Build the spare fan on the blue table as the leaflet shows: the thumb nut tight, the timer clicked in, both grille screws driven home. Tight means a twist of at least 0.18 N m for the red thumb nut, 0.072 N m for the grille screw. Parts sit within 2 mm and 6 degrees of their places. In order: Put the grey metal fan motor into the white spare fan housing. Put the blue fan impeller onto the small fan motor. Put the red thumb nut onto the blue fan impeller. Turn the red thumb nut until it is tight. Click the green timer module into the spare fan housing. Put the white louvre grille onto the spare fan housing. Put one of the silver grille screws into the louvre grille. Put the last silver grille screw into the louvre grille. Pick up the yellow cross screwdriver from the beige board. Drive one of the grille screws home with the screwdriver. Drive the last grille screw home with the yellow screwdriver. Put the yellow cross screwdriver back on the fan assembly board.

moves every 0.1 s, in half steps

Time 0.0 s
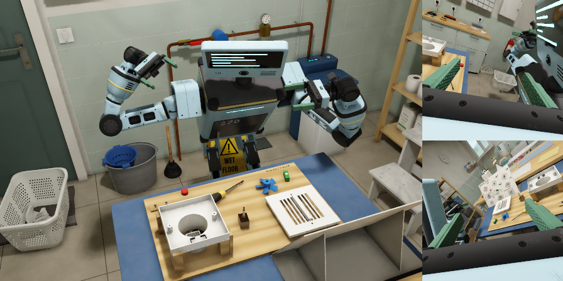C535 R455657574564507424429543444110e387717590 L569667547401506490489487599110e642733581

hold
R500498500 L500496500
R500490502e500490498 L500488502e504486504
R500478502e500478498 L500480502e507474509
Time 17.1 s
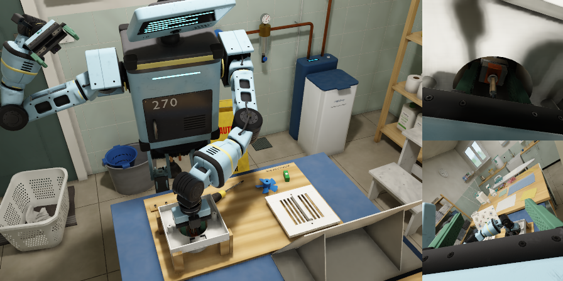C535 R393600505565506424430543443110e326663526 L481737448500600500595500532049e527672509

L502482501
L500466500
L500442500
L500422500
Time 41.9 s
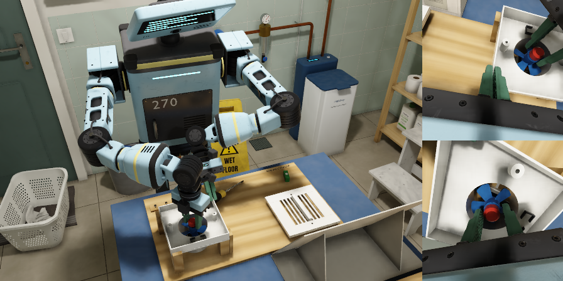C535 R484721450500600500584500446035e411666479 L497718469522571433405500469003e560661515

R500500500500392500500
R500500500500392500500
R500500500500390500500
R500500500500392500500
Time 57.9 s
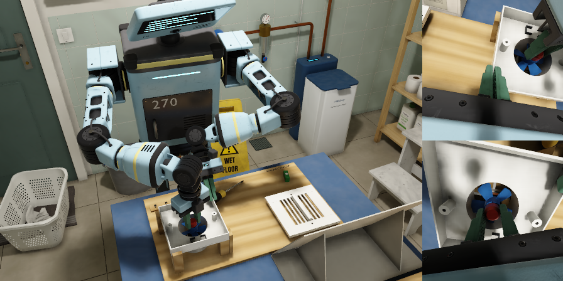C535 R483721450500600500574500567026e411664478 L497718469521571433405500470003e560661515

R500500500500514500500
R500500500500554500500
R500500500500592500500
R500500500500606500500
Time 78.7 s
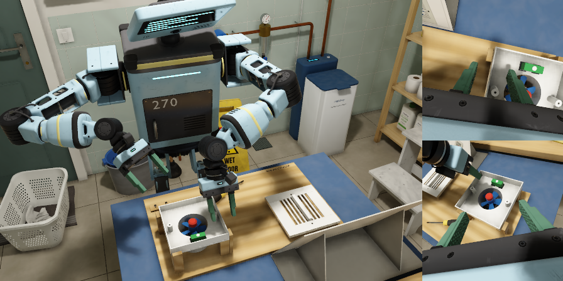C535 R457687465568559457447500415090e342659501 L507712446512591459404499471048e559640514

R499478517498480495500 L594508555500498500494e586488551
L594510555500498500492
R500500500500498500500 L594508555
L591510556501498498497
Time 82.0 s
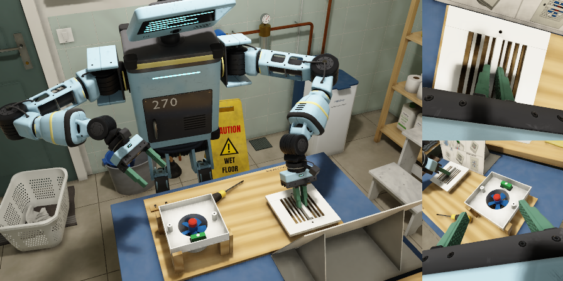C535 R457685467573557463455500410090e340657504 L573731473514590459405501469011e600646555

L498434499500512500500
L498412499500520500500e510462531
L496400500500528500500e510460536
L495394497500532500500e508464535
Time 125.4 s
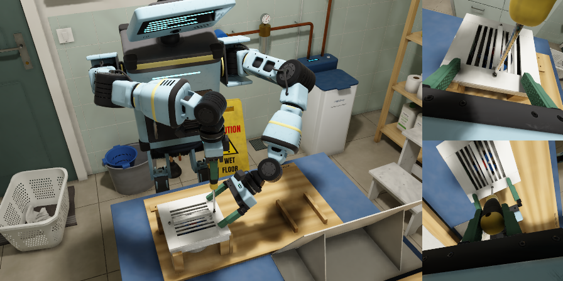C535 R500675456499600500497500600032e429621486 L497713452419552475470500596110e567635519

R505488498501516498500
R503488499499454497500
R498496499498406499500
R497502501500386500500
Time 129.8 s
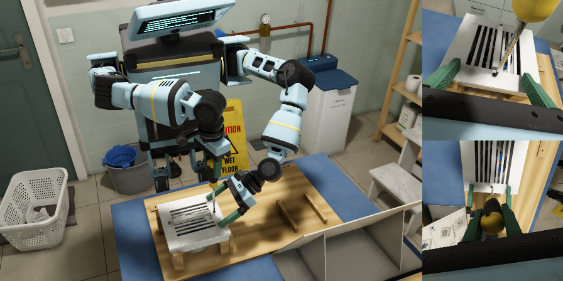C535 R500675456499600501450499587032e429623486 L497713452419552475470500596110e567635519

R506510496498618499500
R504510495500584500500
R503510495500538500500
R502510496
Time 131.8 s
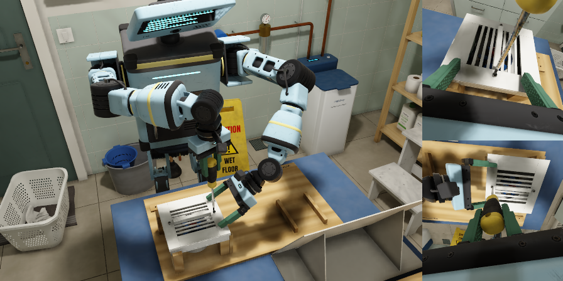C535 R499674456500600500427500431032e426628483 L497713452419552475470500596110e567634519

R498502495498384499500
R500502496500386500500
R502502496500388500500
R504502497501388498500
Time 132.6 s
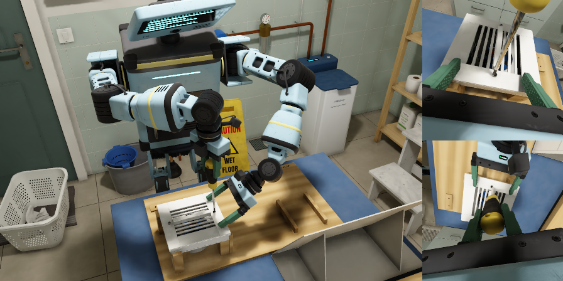C535 R499673455500600499578499438032e427631483 L497713452419552475470500596110e567634519

R503506499500388500500
R504512500500394500500
R503512499500440500500
R499510497500528500500
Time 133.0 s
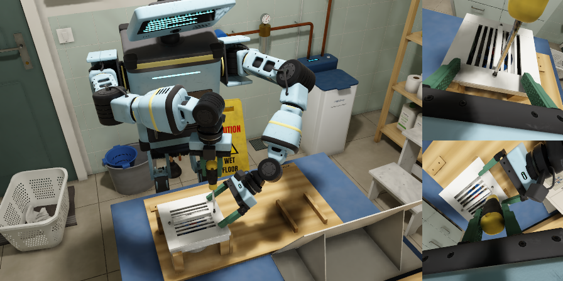C535 R500675455500600500599500488032e428633483 L497713452419552475470500596110e567634519

R499510497500592500500
R499510497502614501500
R499510497502618501500e494492499
R498510499500618500500
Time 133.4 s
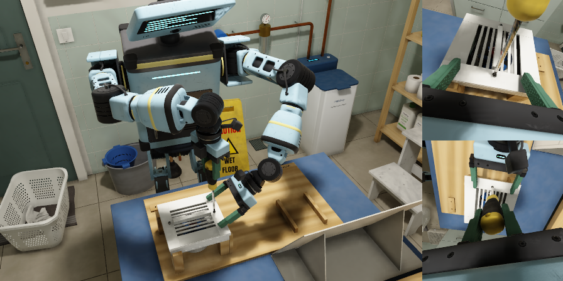C535 R499675455500600500558500418032e427632483 L497713452419552475470500596110e567635519

R498510499499618502500
R499510497502618501500
R499510497502618501500
R500508500499618502500
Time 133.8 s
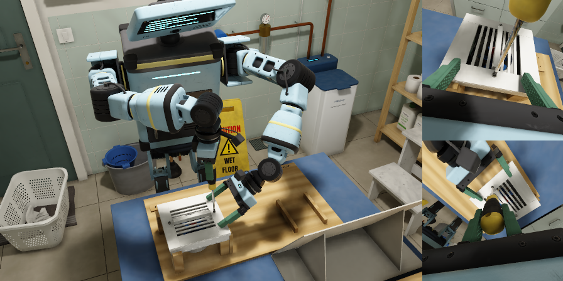C535 R499675456501600500475501403032e426630483 L497713452418552475470500596110e567635519

R500508500499620502500
R501506498501618503500
R501506498501620503500
R501506498501620503500
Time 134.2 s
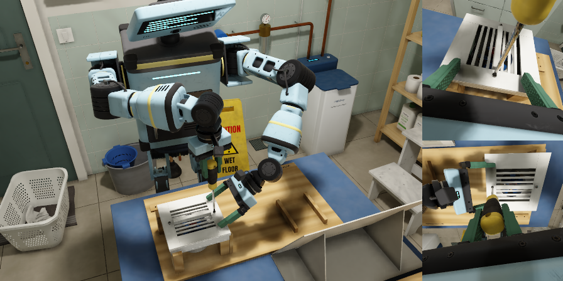C535 R499675456501600500409501458032e426629483 L497713452418552475470500596110e567635519

R501506498501618503500
R501506498501618503500e502484505
R501506498501618503500
R503506499501620503500
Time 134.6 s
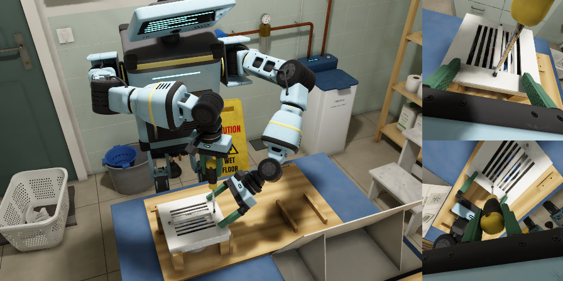C535 R499675456501600500410501543032e426626484 L497713452418552475470500596110e567635519

R503506499501618503500
R502506496502618501500
R502506496504618502500
R502506496504616502500
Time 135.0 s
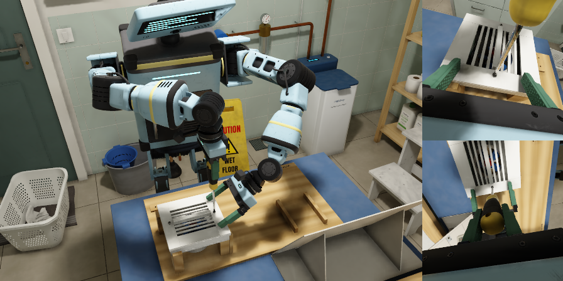C535 R500676456501600500475501597032e427624485 L497713452419552475470500596110e567635519

R503502499502596501500
R503494499502550501500
R500488500502494501500
R500490500500434500500
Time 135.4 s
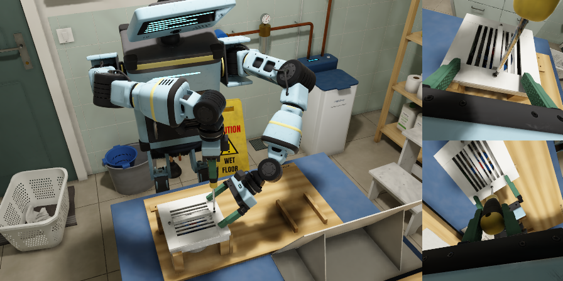C535 R500674456500600500494500600032e428622486 L497713452418552475470500596110e567635519

R498498499498396499500
R496502498500384500500
R496502498500382500500
R498502499498384499500
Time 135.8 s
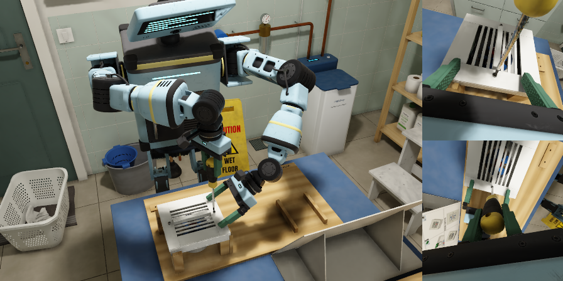C535 R499674456500600500420500560032e427624484 L497713452419552475470500596110e567634519

R498502499498382499500
R498502499500384500500
R497502496500382500500
R497502496498382499500
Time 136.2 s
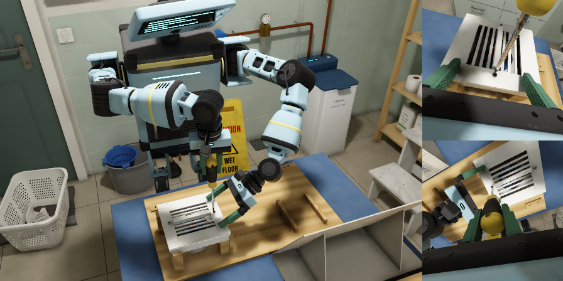C535 R499674456500600499403500476032e427627483 L497713452419552475470500596110e567634519

R497502496499382497500
R500502496500382500500
R500502496500384500500
R502502496500386500500
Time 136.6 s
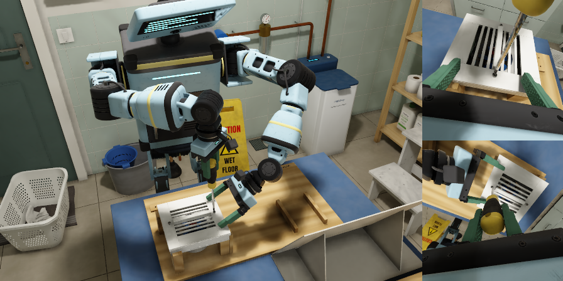C535 R499674456500600500447500415032e426629483 L497713452419552475470500596110e567634519

R500502496498386499500
R502500496499388497500
R502500496500388500500
R502502496500386500500
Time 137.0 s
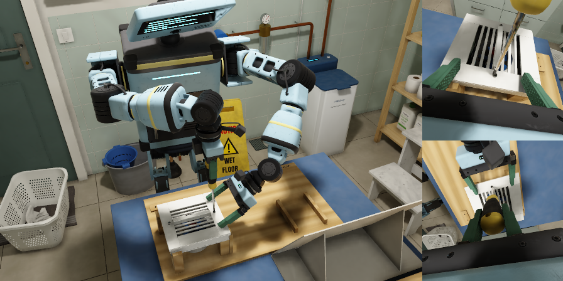C535 R499674455500600500539500408032e427631482 L497713452419552475470500596110e567634519

R504502497500388500500
R502502496498386499500
R503502499498386499500
R503508499500392500500
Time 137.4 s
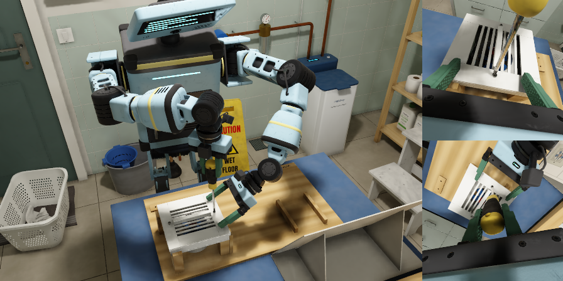C535 R499674455500600499592499460032e427632482 L497713452419552475470500596110e567635519

R503514499500408500500
R503510499500446500500
R501506498500482500500
R501506498
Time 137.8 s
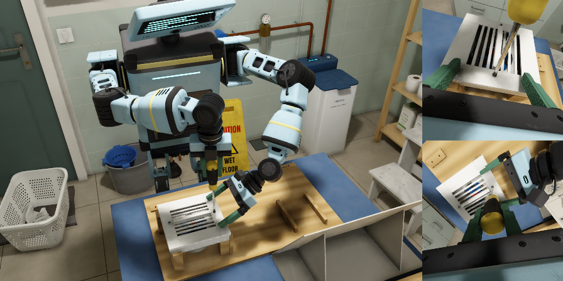C535 R500675455500600500600500503032e428634482 L497713452419552475470500596110e567635519

hold
R501506498500512500500
R499508497502554501500
R499508497502596501500e496494500
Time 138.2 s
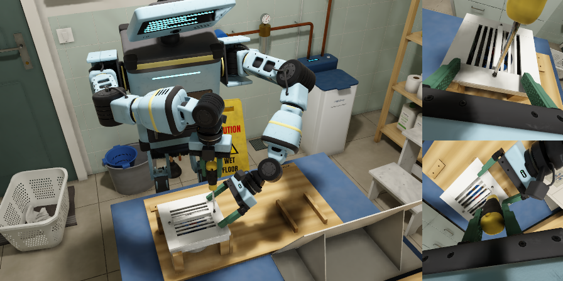C535 R499675455500600500597500476032e428634482 L497713452419552475470500596110e567635519

R498508499502616501500e494492499
R498508499500618500500e494494499
R498508499500616500500
R499508497502618501500
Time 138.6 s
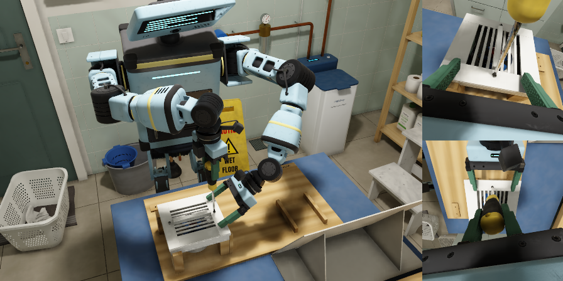C535 R499675455500600500545500411032e427632482 L497713452419552475470500596110e567635519

R499508497502620501500
R500508500499620502500
R500508500499618502500
R501508498499618502500
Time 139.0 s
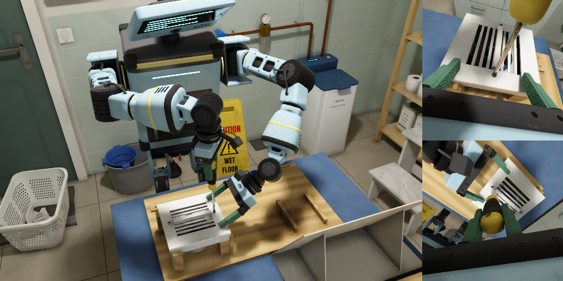C535 R499675456500600500460500408032e426630483 L497713452419552475470500596110e567635519

R501508498501620503500
R501508498499618502500
R500508500499616502500
R501508498501618503500e498488504
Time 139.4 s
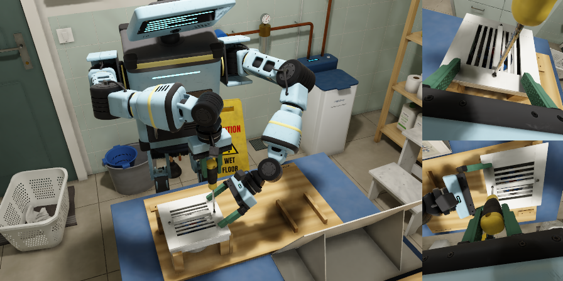C535 R499675456501600500404501472032e426629483 L497713452418552475470500596110e567635519

R501508498501620503500e503486504
R503508499501620503500e503488504
R502508496501618503500
R502508496502618501500
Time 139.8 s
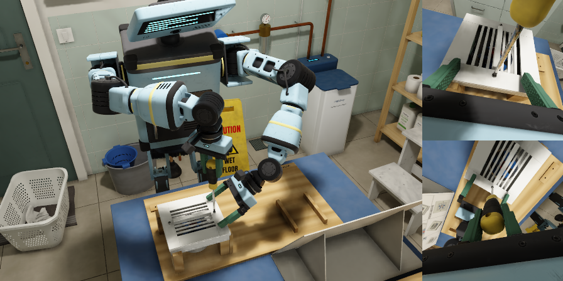C535 R500676456501600500417501556032e427626484 L497713452418552475470500596110e567635519

R502508496502620501500
R504506497502618501500
R504506497504618502500
R504504497504608502500
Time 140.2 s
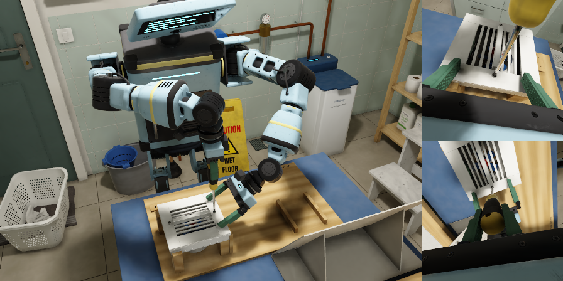C535 R500676456500600499489501599032e427624485 L497713452418552475470500596110e567635519

R503498499502564501500
R500490500500512500500
R500490500500450500500
R498496499500404500500
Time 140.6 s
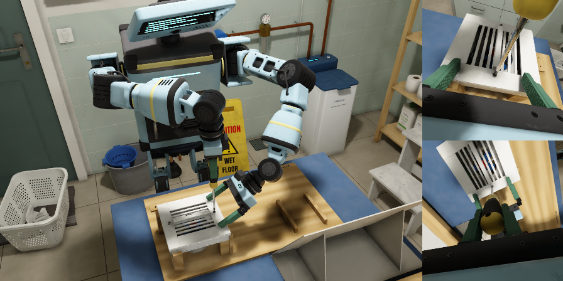C535 R500674456500600499480501598032e428623485 L497713452419552475470500596110e567634519

R498502499500386500500
R496502498500384500500
R498502499500382500500
R498502499498382499500
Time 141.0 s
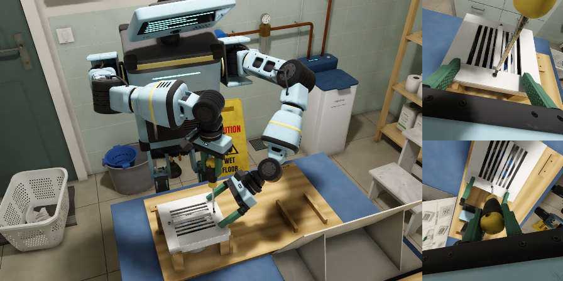C535 R500674456500600500412500547032e427625484 L497713452419552475470500596110e567634519

R498502499498384499500
R496502498500382500500
R497502496500382500500
R498502495501384498500
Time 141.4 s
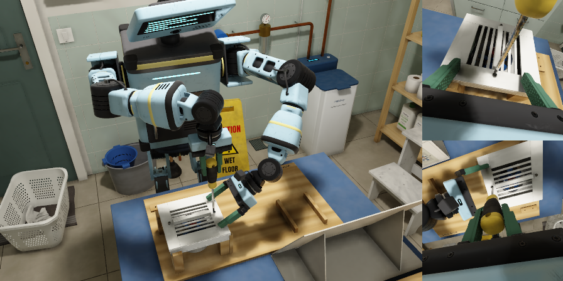C535 R499674456500600500408500461032e427628483 L497713452419552475470500596110e567634519

R498502495499382497500
R500500496498382499500
R500502496498384499500
R502502496500388500500
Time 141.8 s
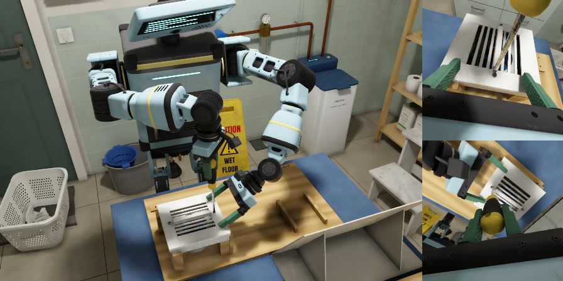C535 R499674455500600499461500408032e426630482 L497713452419552475470500596110e567634519

R502502496500388500500
R502502496498386499500
R502502496498388499500
R501500498500388500500
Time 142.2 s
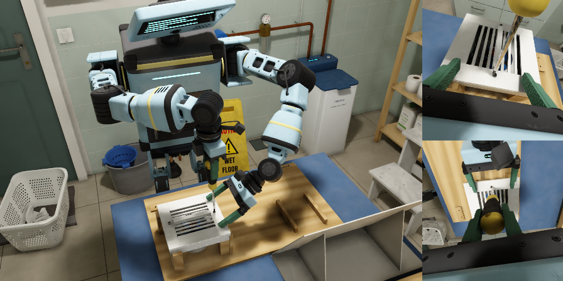C535 R499674455500600499553499415032e427632482 L497713452419552475470500596110e567634519

R503500499500386500500
R504502497500384500500
R504508497500390500500
R503514499500404500500
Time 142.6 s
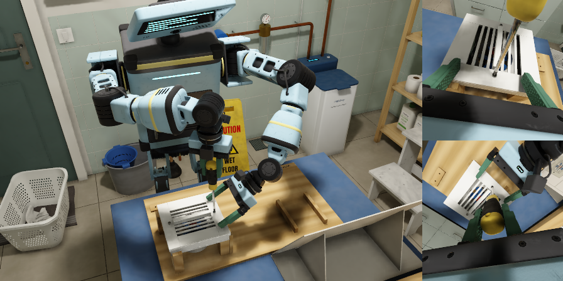C535 R500675455500600500598500482032e428633482 L497713452419552475470500596110e567635519

R500512500500474500500
R498510499500558500500
R499510497502606501500e496494500
R499510497502618501500e497492501
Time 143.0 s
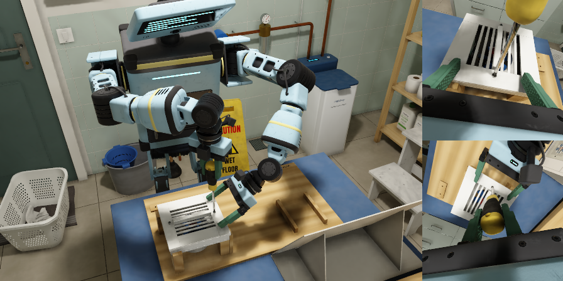C535 R499675455500600500582500443032e427633482 L497713452419552475470500596110e567635519

R498510499502618501500
R498510499500616500500
R498510499502616501500
R501510498502618501500
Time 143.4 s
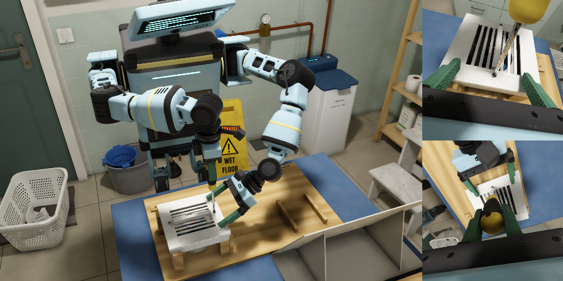C535 R499675455501600500509500400032e426632482 L497713452418552475470500596110e567635519

R501510498501620503500
R500510500499620502500
R500510500499620502500
R501508498501618503500
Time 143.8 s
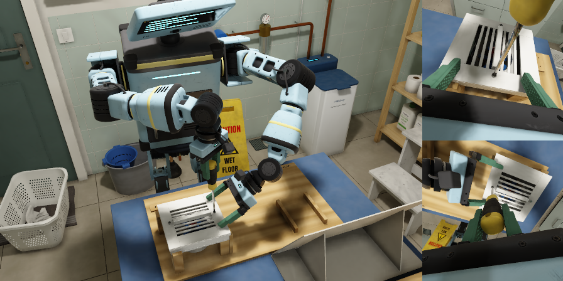C535 R499676456501600500429500429032e426630482 L497713452418552475470500596110e567635519

R501508498501618503500
R503508499501618503500
R501508498501620503500e500486504
R501508498501618503500
